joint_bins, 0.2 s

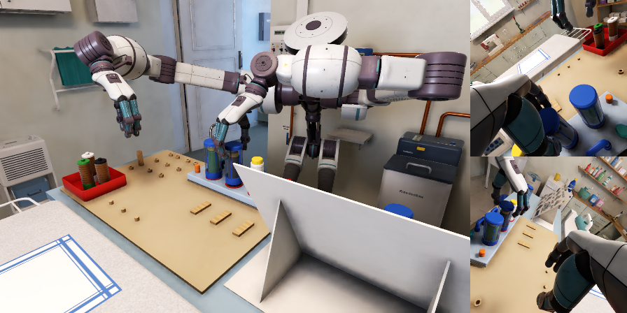R joints -28 118 78 77 126 -77 -47, 791 -435 230, 0 0 -100, 47 88 0, 55, tips 21 21 153, 30 96 155, 6 95 155. L joints 142 24 -90 111 73 -74 67, 686 -135 163, -1 -1 -100, -91 42 1, 64, tips 21 -16 153, 30 -100 155, 6 -100 154. Torso joints 279. Base. Camera 1444 192 479, -85 -36 -38, -38 92 -2

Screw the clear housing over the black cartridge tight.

127 128 128 128 128 129 128 117 128 128 128 128 128 128 128 128 128 134 113 123 125 123 88 197 137 128 128 128 128 128 128 128 128 128 130 128 128 128
